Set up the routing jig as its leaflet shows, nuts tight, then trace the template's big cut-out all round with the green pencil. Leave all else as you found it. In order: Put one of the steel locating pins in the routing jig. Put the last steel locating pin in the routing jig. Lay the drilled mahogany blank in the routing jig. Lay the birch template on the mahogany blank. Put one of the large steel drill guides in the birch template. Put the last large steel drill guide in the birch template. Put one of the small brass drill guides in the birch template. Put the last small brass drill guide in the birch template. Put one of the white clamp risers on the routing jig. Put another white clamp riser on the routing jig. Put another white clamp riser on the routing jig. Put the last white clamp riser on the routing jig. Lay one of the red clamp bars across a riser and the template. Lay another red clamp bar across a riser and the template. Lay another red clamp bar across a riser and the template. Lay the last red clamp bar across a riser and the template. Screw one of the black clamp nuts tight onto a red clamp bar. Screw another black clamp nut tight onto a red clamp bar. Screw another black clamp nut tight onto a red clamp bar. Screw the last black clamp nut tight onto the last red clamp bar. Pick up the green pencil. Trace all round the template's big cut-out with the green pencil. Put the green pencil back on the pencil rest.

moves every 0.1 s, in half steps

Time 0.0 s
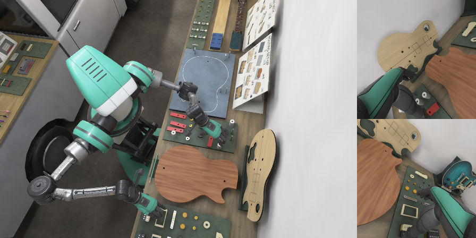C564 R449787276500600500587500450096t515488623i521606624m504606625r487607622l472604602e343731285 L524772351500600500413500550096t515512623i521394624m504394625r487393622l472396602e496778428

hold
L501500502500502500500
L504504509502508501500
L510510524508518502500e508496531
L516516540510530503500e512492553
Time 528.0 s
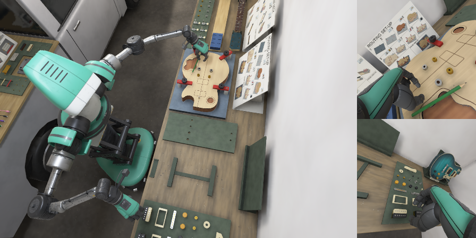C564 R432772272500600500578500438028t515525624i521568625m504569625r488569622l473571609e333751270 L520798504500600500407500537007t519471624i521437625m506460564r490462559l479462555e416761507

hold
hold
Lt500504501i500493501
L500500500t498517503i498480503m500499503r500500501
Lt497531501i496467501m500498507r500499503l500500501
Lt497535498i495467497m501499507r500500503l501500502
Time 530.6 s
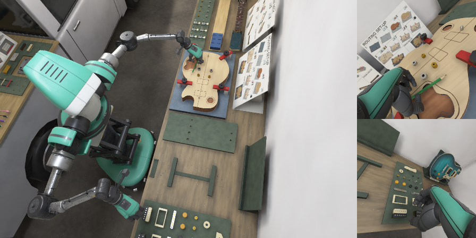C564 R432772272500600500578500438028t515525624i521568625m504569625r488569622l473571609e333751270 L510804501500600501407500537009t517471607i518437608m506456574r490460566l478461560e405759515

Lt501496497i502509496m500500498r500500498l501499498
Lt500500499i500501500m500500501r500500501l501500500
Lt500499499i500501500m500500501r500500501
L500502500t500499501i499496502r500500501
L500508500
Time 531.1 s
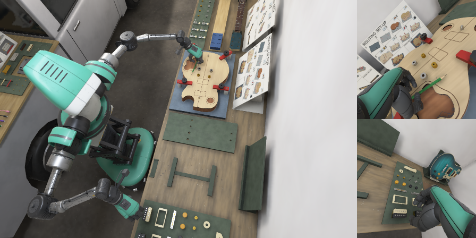C564 R432772272500600500578500438028t515525624i521568625m504569625r488569622l473571609e333751270 L510805501500600501407500537006t517469606i518439607m506457574r490460566l479461560e405759515

L500514500
L500516500
L499516502
L499514502
L498510499
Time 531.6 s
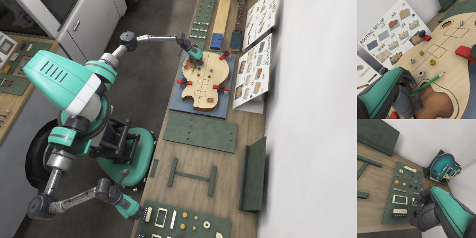C564 R432772272500600500578500438028t515525624i521568625m504569625r488569622l473571609e333751270 L510809502500600501407500537006t518468606i518438608m506456574r490460566l479461560e405760515

hold
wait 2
L499500502
L499502502
L500502500
L500502500
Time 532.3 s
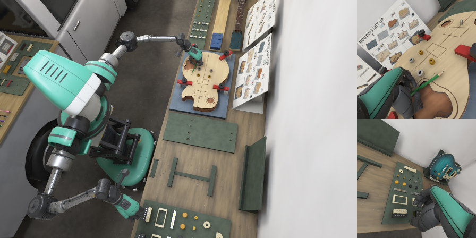C564 R432772272500600500578500438028t515525624i521568625m504569625r488569622l473571609e333751270 L510810502500600501407500537006t518468606i518438608m506457574r490460566l479461560e405760515

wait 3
Lt500495500i500505500
hold
hold
Li501505500
Li501505500
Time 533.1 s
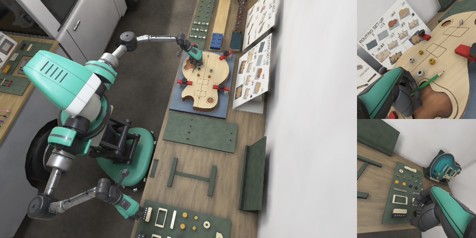C564 R432772272500600500578500438028t515525624i521568625m504569625r488569622l473571609e333751270 L510810502500600501407500537000t518463606i519443608m506457574r490460566l479461560e405760515

Lt500499500i500502500
L500502500t500500499i500501499m500500499l500500499
Lt500497498i500503498m500500497r500500497l500500498
Ll501500497
Lm500500497r500500497
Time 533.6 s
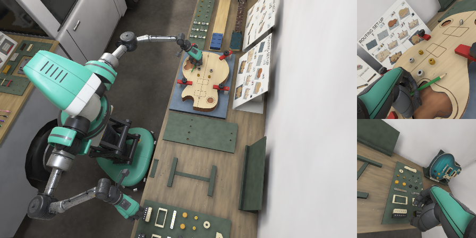C564 R432772272500600500578500438028t515525624i521568625m504569625r488569622l473571609e333751270 L510810502500600501407500537000t517463606i519447607m506456573r490460565l479461559e405760515

L500502500m500500497r500500497l501500497
Li500502499m500500497r500500497
Lm500500497r500500497l500500498
Lm500500497r500500497l500499498
Lm500500497r500499498
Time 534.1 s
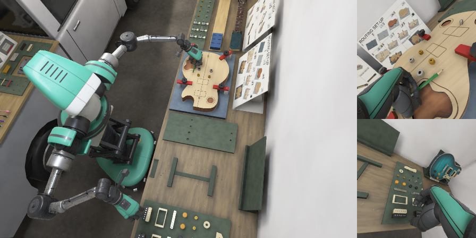C564 R432772272500600500578500438028t515525624i521568625m504569625r488569622l473571609e333751270 L510810502500600500407500537000t518462605i519448607m507456568r490460560l479461555e405760515

Lt500497499i500503499m500500497
Lm500499498r499499499l500499499
Lr499499499
Ll500499499
Lr500499499
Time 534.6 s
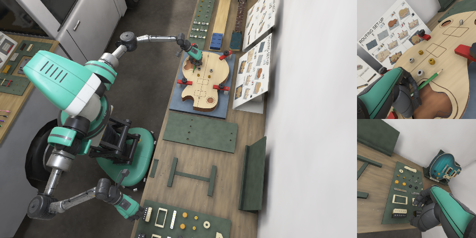C564 R432772272500600500578500438028t515525624i521568625m504569625r488569622l473571609e333751270 L510810502500600500407500537000t517462605i519448607m507456564r490459558l477460553e405760515

hold
hold
hold
L500498500
L500494500
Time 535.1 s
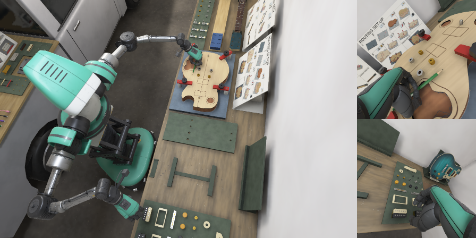C564 R432772272500600500578500438028t515525624i521568625m504569625r488569622l473571609e333751270 L510810502500600501407500537000t517462605i519448607m507455564r490458557l477459553e405760515

L501488498
L501482498i501503498
L500480500
L500482500
L500488500
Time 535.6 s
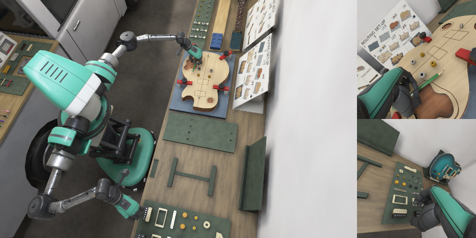C564 R432772272500600500578500438028t515525624i521568625m504569625r488569622l473571609e333751270 L510806501500600501407500537000t518461605i520448608m507455565r490458557l478459553e405759515

hold
hold
hold
L499478496
L498454491
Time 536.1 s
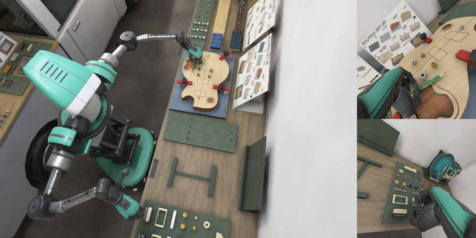C564 R432772272500600500578500438028t515525624i521568625m504569625r488569622l473571609e333751270 L510804501500600500407500537000t517462605i520448608m507455565r490458557l478459553e405759515

L496446486
L492450479
L484458460500498500500
L480468440
L475480422498498501500
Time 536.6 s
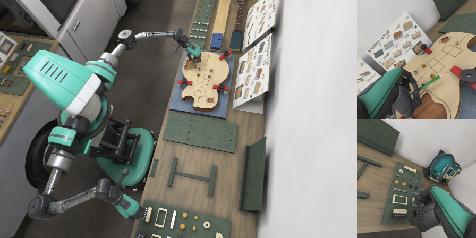C564 R432772272500600500578500438028t515525624i521568625m504569625r488569622l473571609e333751270 L507792492501600501407500536000t517462605i520448608m507455565r490458557l478459553e404757516

L472492411
L470498408
L471500406
L471500406500498500500
L470502408
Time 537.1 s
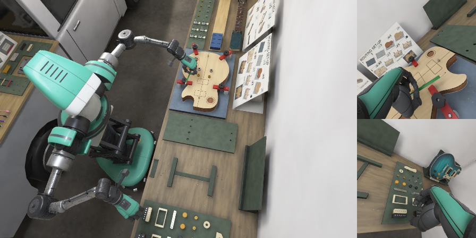C564 R432772272500600500578500438028t515525624i521568625m504569625r488569622l473571609e333751270 L499791467500600500406500535000t517462605i520448608m507455565r490458557l478459553e404757516

L470504408498498501500
L469504406
L469502406e530510482
L471498406500498500500t501496499i500504498
L469496406
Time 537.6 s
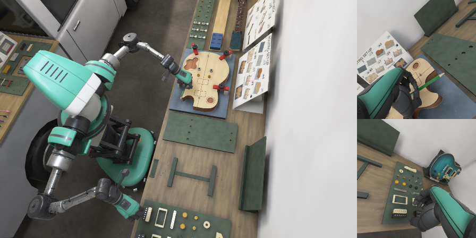C564 R432772272500600500578500438028t515525624i521568625m504569625r488569622l473571609e333751270 L491791441500600499406500533000t517462606i519447608m507455565r490458557l478459553e411760511

L467498405
L467498405
L468500408499498502500
L468502410
L466504409498498499500
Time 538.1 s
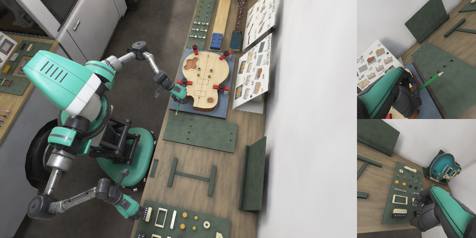C564 R432772272500600500578500438028t515525624i521568625m504569625r488569622l473571609e333751270 L482791415499600499405500532000t517462606i519447608m507455565r490458557l478459553e425766498

L464508408e544512440
L463508410e542512435
L463510410500498500500e539512430
L459516411e536514427
L457518411e532512424
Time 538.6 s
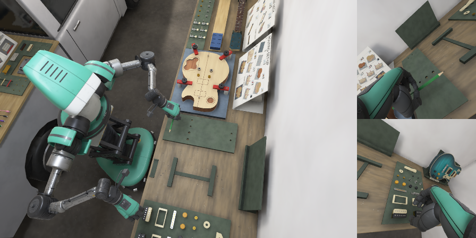C564 R432772272500600500578500438028t515525624i521568625m504569625r488569622l473571609e333751270 L472794390500600498405500530000t517462606i519447608m507455565r490458557l478459553e436770480

L457520411
L456518413498498499500
L456518414
L456518414
L456520413
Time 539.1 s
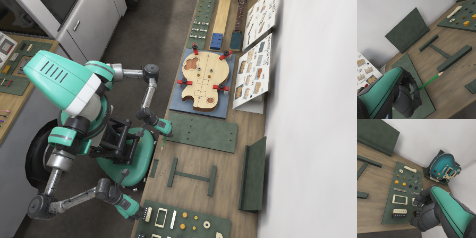C564 R432772272500600500578500438028t515525624i521568625m504569625r488569622l473571609e334751270 L461800366500600498404500529000t517462606i519447608m507455565r490458557l478459553e441774457

L458520413500498500500e500504413
L458520413e496500413
L456518414e489502414
L455520416498498499500e483504416
L458526421e478506423
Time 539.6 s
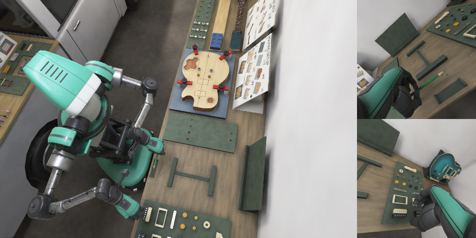C564 R432772272500600500578500438028t515525624i521568625m504569625r488569622l473571609e334751270 L449805342499600498404500528000t517462606i519447609m507455565r490458557l478459553e439775433

L462534429e480498434
L471538448e488488455
L482538468e495482474
L492540483e498486487
L495540490e496498493
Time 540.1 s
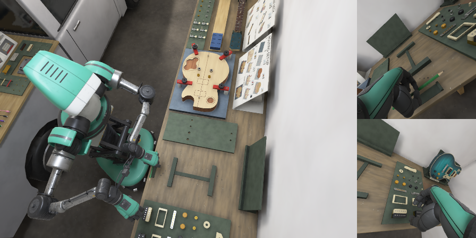C564 R432772272500600500578500438028t515525624i521568625m504569625r488569622l473571609e333751270 L442816329500600498404500528000t517462606i519447609m507455565r490458557l478459553e436772421

L497540495e495510496
L499538498
L501524498
hold
hold
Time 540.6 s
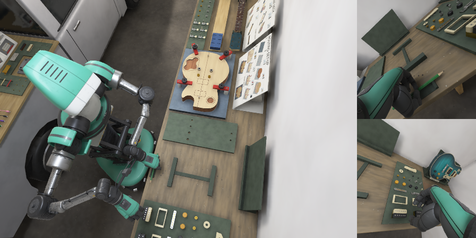C564 R432772272500600500578500438028t515525624i521568625m504569625r488569622l473571609e333751270 L442823328500600497404500528000t517462606i519447609m507455565r490458557l478459553e435775421

hold
L498502499
L496506499
L496506499
L498504501
L498502501
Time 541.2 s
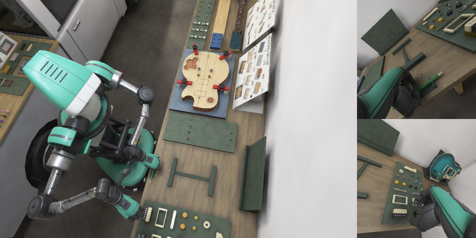C564 R432772272500600501578500438028t515525624i521568625m504569625r488569622l473571609e333751270 L442824328500600497404500528000t517462606i519447609m507455565r490458557l478459553e435775421

L500502500
L500504500
hold
L500500500
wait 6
Lt500498499i500502499
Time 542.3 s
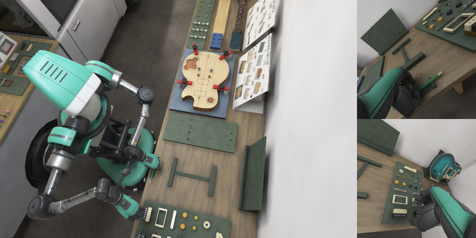C564 R432772272500600500578500438028t515525624i521568625m504569625r488569622l473571609e333751270 L442825328500600497404500528000t517462606i519447609m507455565r490458557l478459553e434776421

Lt500501500i500499500
hold
Lt500502500i500498500
L499500502t500503500i500497500
Lt500504500i499496500
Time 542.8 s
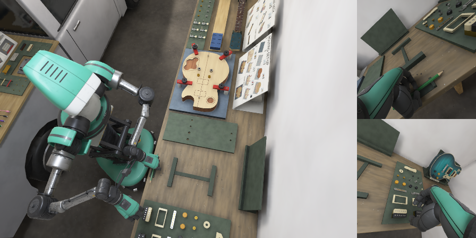C564 R432772272500600500578500438028t515525624i521568625m504569625r488569622l473571609e333751270 L441825328500600497404500528000t517465606i519444608m507455565r490458557l478459553e434776421

Lt500509501i499490500m500501504r500500502l500500502
Lt500507501m500500506r500503504l500500503
Lt500504500i499493499m499500506r500502506l500500503
Lm499500506l500500503
Lr500499503
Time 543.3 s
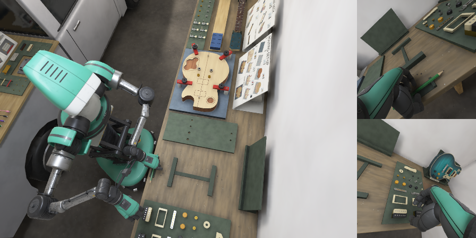C564 R432772272500600500578500438028t515525624i521568625m504569625r488569622l473571609e333751270 L441825328500600497404500528011t517472606i517435608m506456572r490460563l478459556e435776421

L498498499m500500502r500500502
L498496499i500501500m500500501r500500502l500500501
L500494500i500501500r500500502
L500484500m500500501l501502502
L500472500l501502502
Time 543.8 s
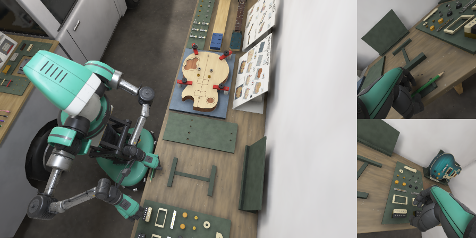C564 R432772272500600500578500438028t515525624i521568625m504569625r488569622l473571609e333751270 L441823328500600497404500528011t517471606i517435608m506457574r490460566l478460558e435775421

L498464501
L495460503
L485448510e512462501
L472430519e519428506
L464416525e519406507
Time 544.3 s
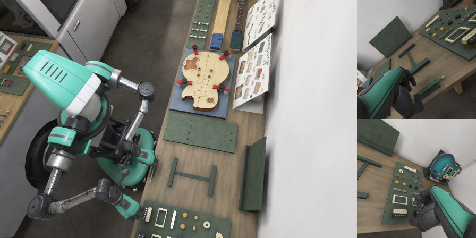C564 R432772271500600501578500438028t515525624i521568625m504569625r488569622l473571609e333751270 L438810330500600497404501528011t517471606i517435608m506456574r490460566l479461559e437766421

L457410527e513396506
L457418525e505400506
L465430521e498408508
L477452514e494434505
hold
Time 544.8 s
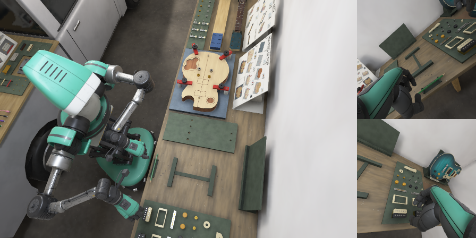C564 R432772272500600501578500438028t515525624i521568625m504569625r488569622l473571609e333750270 L428790336500600497404501528011t517471606i517435608m506456574r490460566l479461559e438742423

L499496502
hold
hold
hold
hold
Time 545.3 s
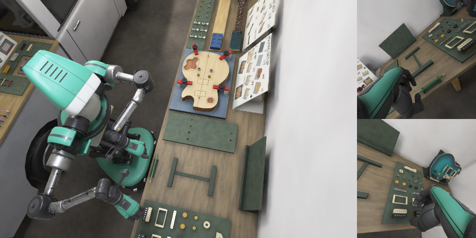C564 R432772272500600500578500438028t515525624i521568625m504569625r488569622l473571609e333750270 L428790336500600497404500528011t517471606i517435608m506456574r490460566l479461559e438741423

hold
hold
hold
hold
hold
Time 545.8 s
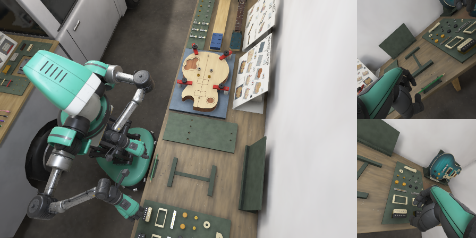C564 R432772272500600500578500438028t515525624i521568625m504569625r488569622l473571609e333750270 L428790336500600497404500528011t517471606i517435608m506456574r490460566l479461559e438741423

done
